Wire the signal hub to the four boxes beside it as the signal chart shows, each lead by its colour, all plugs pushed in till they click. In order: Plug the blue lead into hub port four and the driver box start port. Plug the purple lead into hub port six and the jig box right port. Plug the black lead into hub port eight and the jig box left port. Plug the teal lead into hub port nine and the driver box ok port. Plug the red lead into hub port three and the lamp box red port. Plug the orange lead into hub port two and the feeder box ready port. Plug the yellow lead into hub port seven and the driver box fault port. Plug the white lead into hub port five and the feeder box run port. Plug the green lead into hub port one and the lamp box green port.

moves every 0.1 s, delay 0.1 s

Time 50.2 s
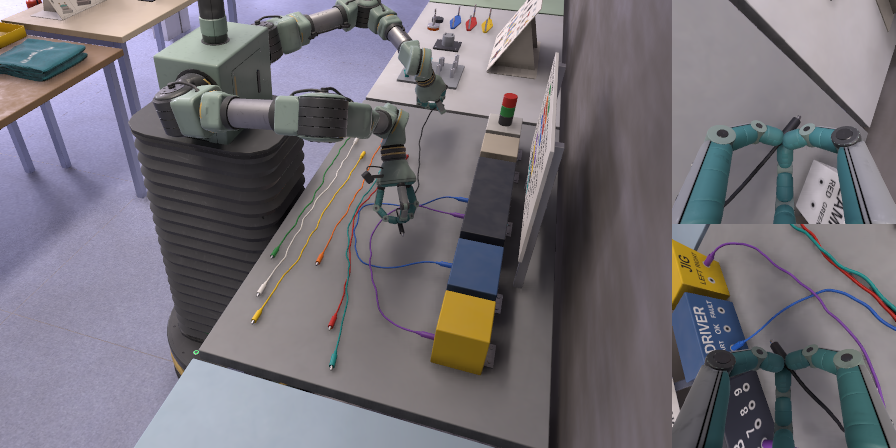C538 R539701506511581442485559579004t500491631i510505632m491504632e492623490 L582701657540581543555441559002t500507630i510496632m491496632e520634688

Rt500503499i492496495m508496495 Li491504494
R498499499
R498500498
Rt500503499
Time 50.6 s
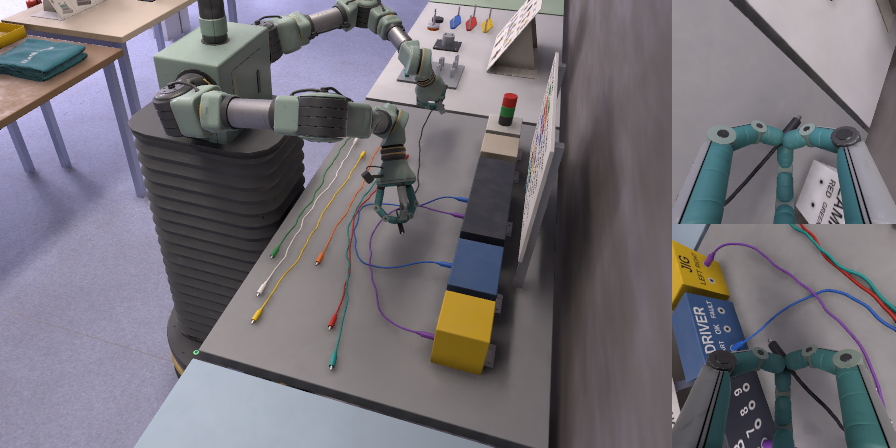C538 R539701506511581442485559579003t500492630i510504632m491504633e492623490 L582701657540581543555441559002t500507630i509496633m491496633e520634688

R498499498
Ri492496494m508497494
hold
hold
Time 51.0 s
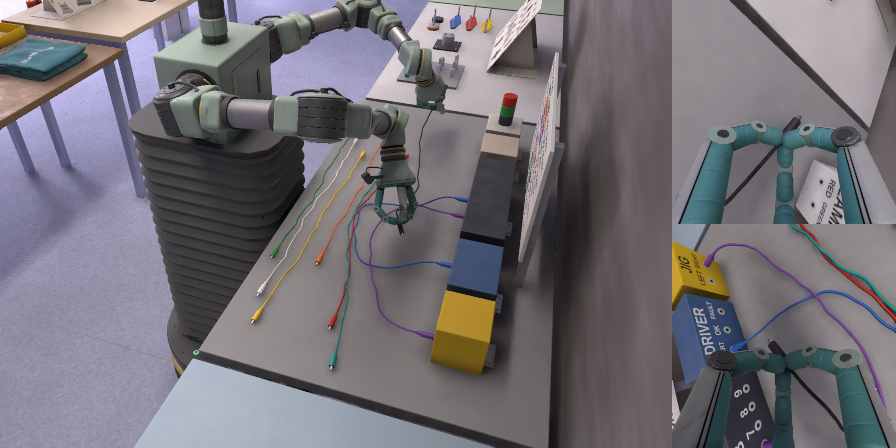C538 R538701506511581442485559579002t500493630i510504633m491504633e492623490 L582701657540581543555441559002t500507630i509496633m491496633e520634688

R498492499500497500500 L498487494501503500500
R499485497499494499500 L497477486501506499500
R499477492499490498500 L494468470501510498500
R498473487498488498500 L492469455500512498500
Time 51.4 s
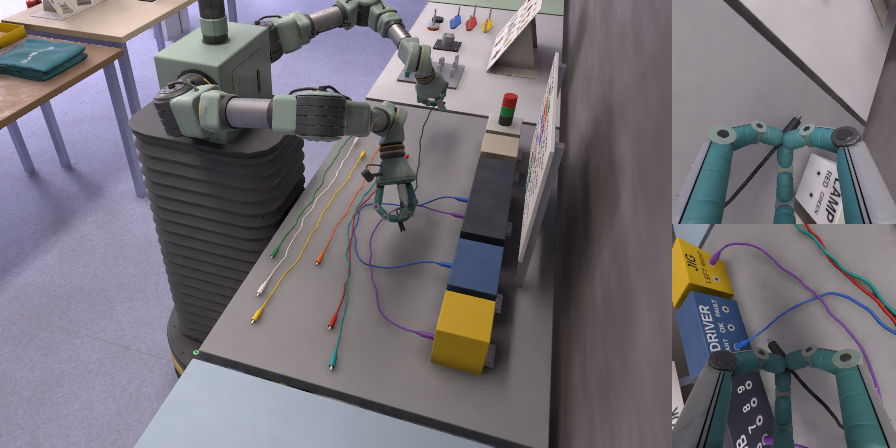C538 R539698505514580442482560578002t500493630i510504632m491504633e491622489 L582697655542580542557441556002t500507630i509496633m491496633e520632688

R498473480498487498500 L490473444500514498500
R498476475498487498500 L490479438501514498500
R498481471498487498500e477505466 L490485437501514498500e520486463
R498484468498486498500 L490489436501514497500e519487460
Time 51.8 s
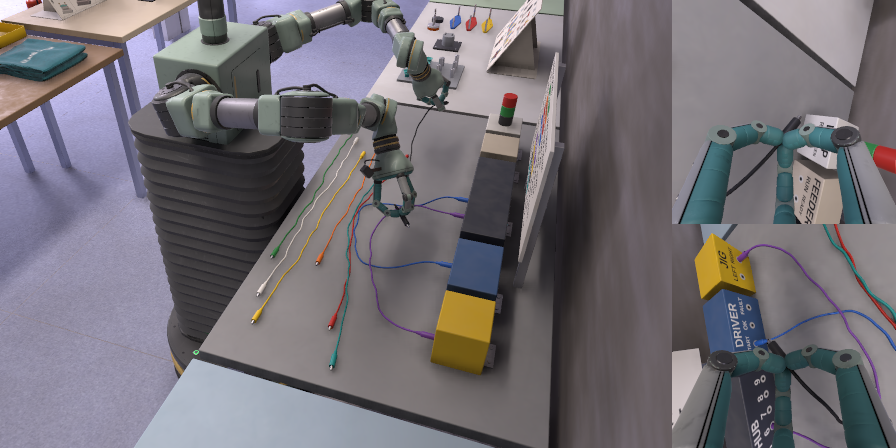C538 R539690498525579444471562573002t500493630i510504633m491504633e485618480 L579688635551579534564439546002t500507630i509496633m491496633e524627681

R498489467497486498500 L490492437500514498500
R498492466497487498500 L489494436500515498500
R498495467497487498500 L489495436500515498500
R498496466498487498500 L489497436500515497500
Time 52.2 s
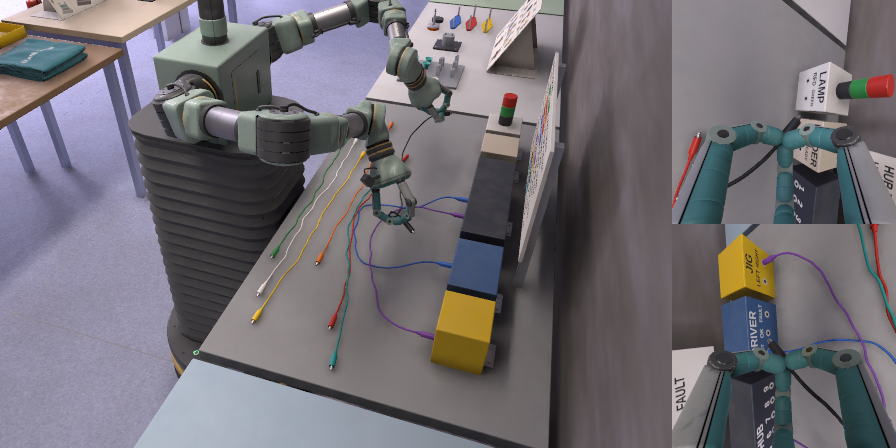C538 R539686487536576446461565565002t500493630i510504633m491504633e476621467 L576685612558577525570437533002t500507630i509496633m491496633e530622666

R498499466498486498500 L490499436500514497500
R498501466498486498500 L490500436501514498500
R498503466498486498500 L489502437501514498500
R499505467498486498500 L489503437500515498500
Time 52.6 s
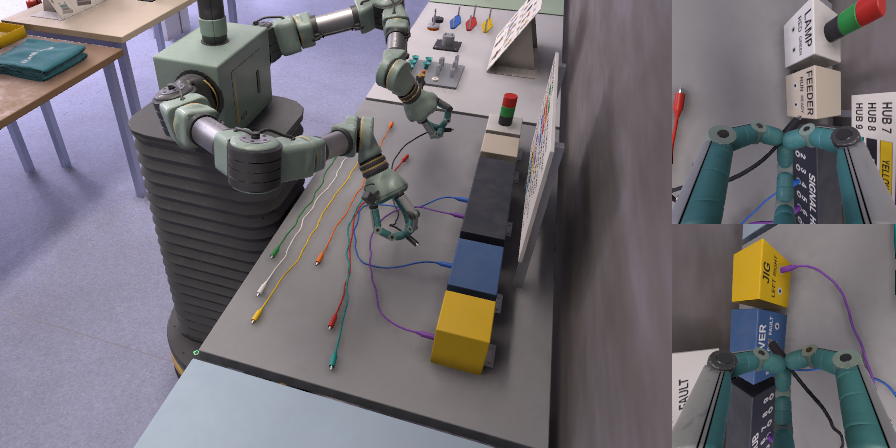C538 R539686475546574452452567556002t500493630i510504633m491504633e464628456 L573686588564575515573434520002t500507630i509496633m491496633e534622649

R498507468498487498500 L489504438500514497500
R499509469497487497500 L490506438500514498500
R498511470497486497500 L490507438500514497500
R499513470497486497500 L490509438500515498500
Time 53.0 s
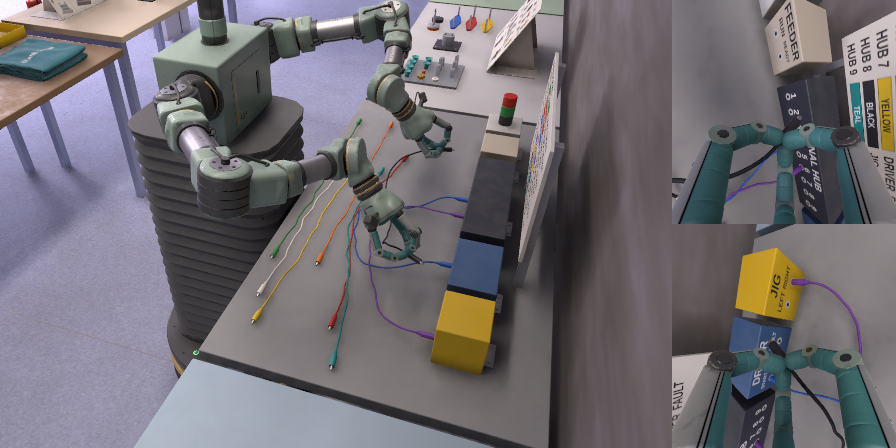C538 R539689463556572458445570546002t500493630i510504633m491504633e451635448 L570687565568573504573432507002t500507630i509496633m491496633e536624632

R498515472498486498500t500503499i491496494m509496494 L490511439500515497500t500497498i490504493m510504493
R499517473498486498500 L490513440500515498500t500497499m509504494
R498519476498486498500 L490516441500514497500m510505493
R499521478497486498500 L490518442500514498500t500496498i489505492m511505492
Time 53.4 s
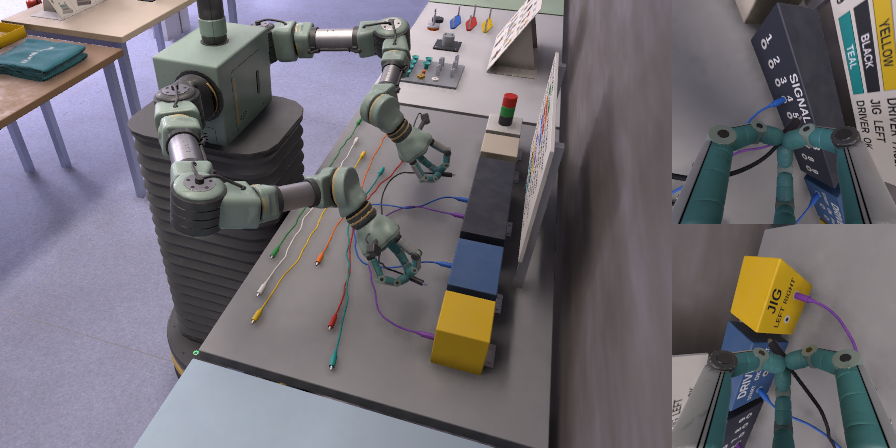C538 R539695453564569467440572534002t500493630i510504633m491504633e440640443 L567692542569572492571430493002t500507630i509496633m491496633e536630616

R498525482497486498500t500504498i490495493m511495492 L490523443500515498500t500495497i488506491m512506491
R499527486498487498500 L491527447500514498500
R499526490498489498500 L493531457499512498500
R499522495499492498500i489495492 L494531469499509498500
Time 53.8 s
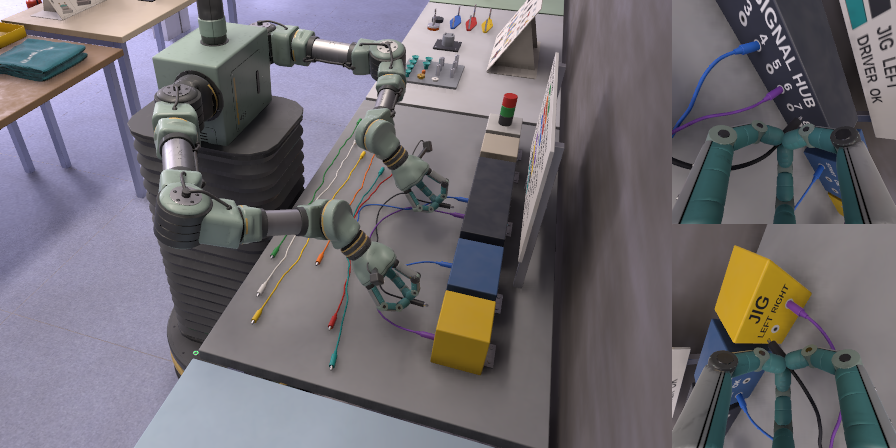C538 R539705446570567476437574521002t500494630i510504633m491504633e433645441 L563701521569570481567429481002t500507630i509496633m491496633e533640602

R499517498 L497527483
R499512501 L498521492
L499511499t500497499i491503494m509504494
L499505501
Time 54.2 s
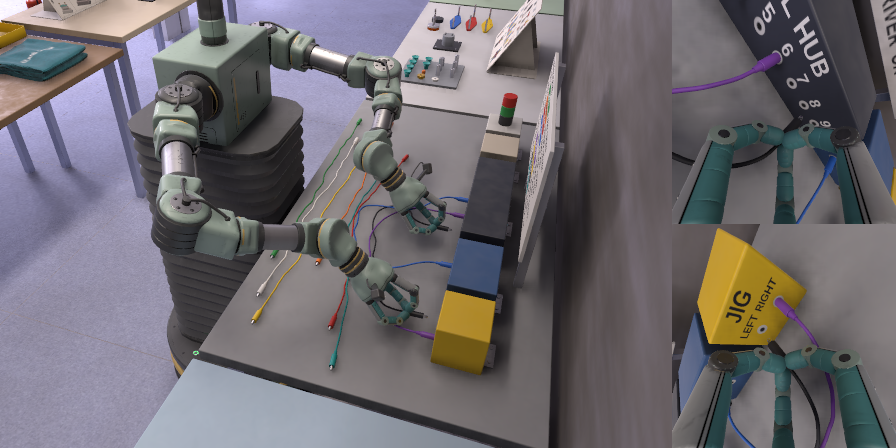C538 R539711445572566479436575517002t500494630i509504633m491504633e432649441 L563711514568569477565428477002t500507630i509497633m491497633e530649595

hold
hold
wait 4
L499498502
R500498503 L499498503
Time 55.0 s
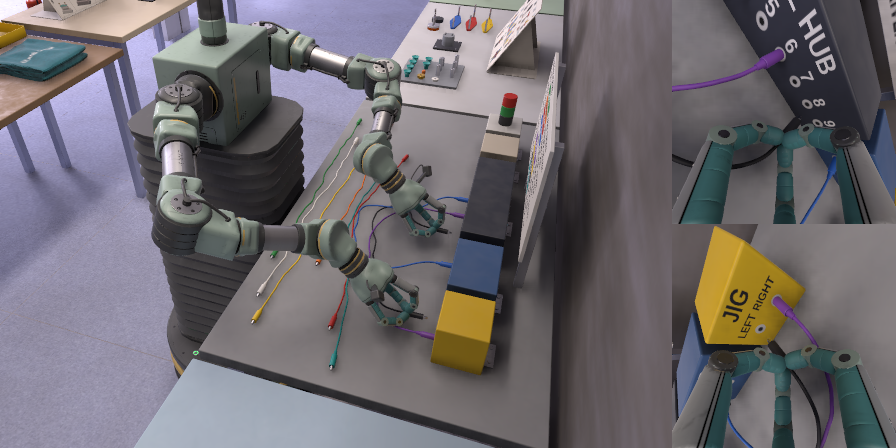C538 R539712445572566479436575518002t500494630i509504633m491504633e432649441 L563712514568569476565428477002t500506630i509496633m491496633e530650595

L499498504
hold
hold
hold
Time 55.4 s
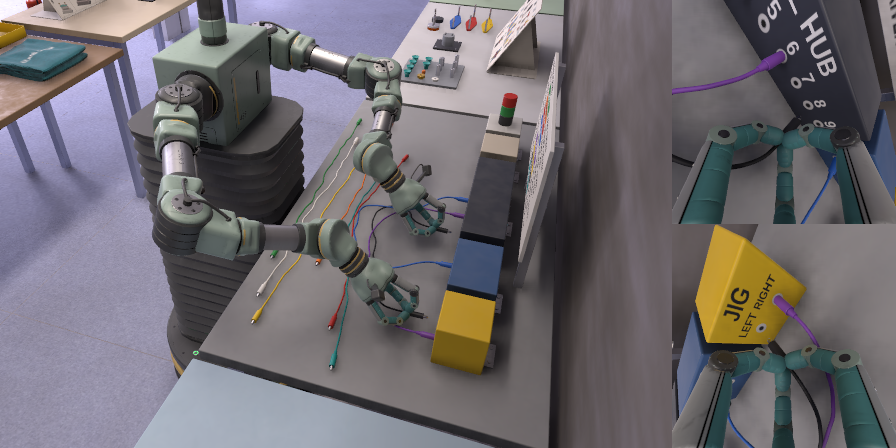C538 R539712445572566479437575518002t500494630i509504633m491504633e432649441 L562711515568569476565428477002t500506630i509496633m491496633e530650596

R503498500 L504499500500499499500
R507498499500500501500 L507500500499498498500
R510498498 L509500499499498498500
R509498498500500501500 L508500499499498498500
R509499498 L509499498
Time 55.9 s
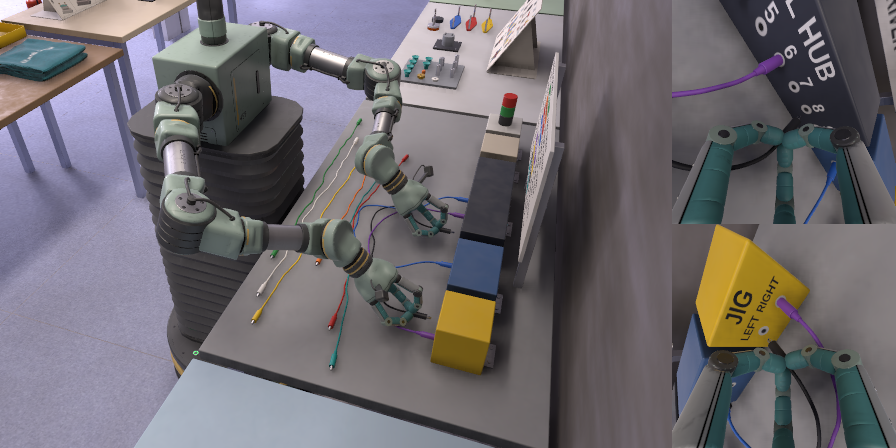C538 R542712444572566479436575518002t500494630i509504633m491504633e434649442 L565712514570568477564427479002t500506630i509496633m491496633e529651595

R510498498 L509499498
R511498498 L510498498
R511497498 L511498499
R511497498 L512497499i490505493m510505493
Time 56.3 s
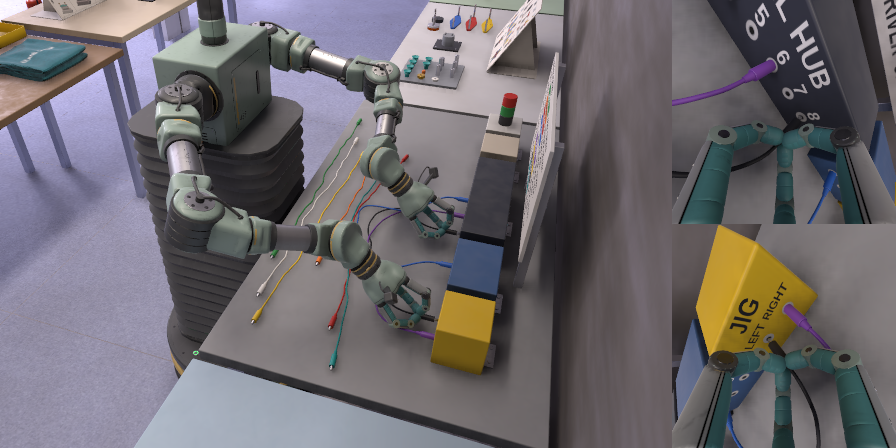C538 R545712443571567479435574518002t500494630i509505633m491504633e438649443 L568712513571567478564426479002t500506630i509496633m491496633e529651594

R513497498t500505497i488493490m513494490 L514498499t500496498i489506492m511506492
R514498497 L515498499i488507491m512507491
R515498497i488493491 L516499499t500496497i487507490m513507490
L514499500
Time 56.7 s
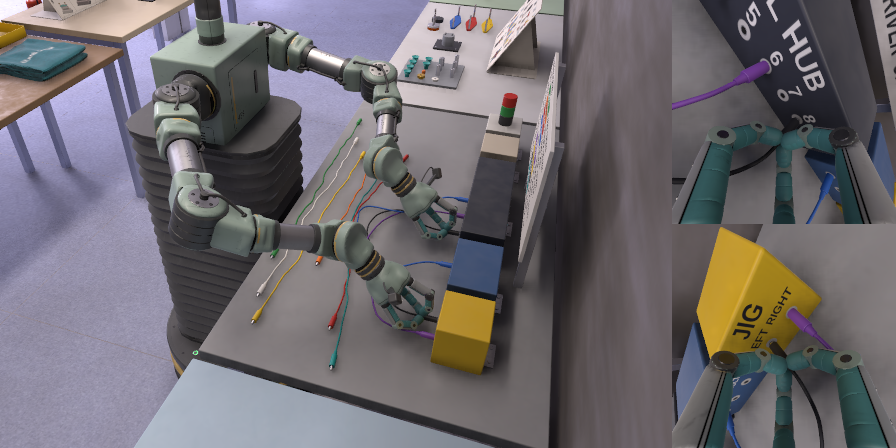C538 R547711442571567479435574518002t500495630i509506633m491505633e440649444 L570711512570567477564426479002t500505630i509495633m491495633e528652593

R509497499 L511498501t500496498
R503498500 L505499502
R498499502 L499499503
R495499503 L496500503
